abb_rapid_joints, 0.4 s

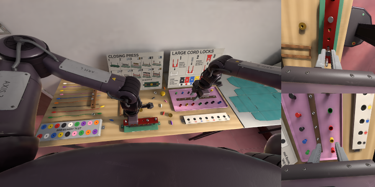R joints 100 62 -123 91 -65 4 26, 475 -385 109, 0 0 -100, -100 -5 0, 37. L joints 97 17 -112 121 -70 -4 105, 317 31 138, 0 0 -100, -100 -6 0, 13. Torso joints 794. Base. Head -2 56. Camera 127 -4 692, 55 -1 -83, -3 -100 0
T_ROB_R: MoveAbsJ [99.8,61.6,-122.9,91.1,-65.5,4.2,26.1], vmax, fine, tool0;
T_ROB_R: g_MoveTo 36.7;
T_ROB_L: MoveAbsJ [97.3,17.0,-111.9,121.2,-69.6,-4.2,105.5], vmax, fine, tool0;
T_ROB_L: g_MoveTo 13.5;
Set_torso [793.7];
Set_base [0.0,0.0,0.0];
Set_head [-1.6,56.2];

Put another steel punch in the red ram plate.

T_ROB_L: MoveAbsJ [96.6,17.0,-112.5,120.8,-69.1,-5.0,105.0], vmax, fine, tool0;
T_ROB_L: g_MoveTo 0.5;
Set_base [0.0,-0.1,0.0];
Set_head [-1.7,56.2];
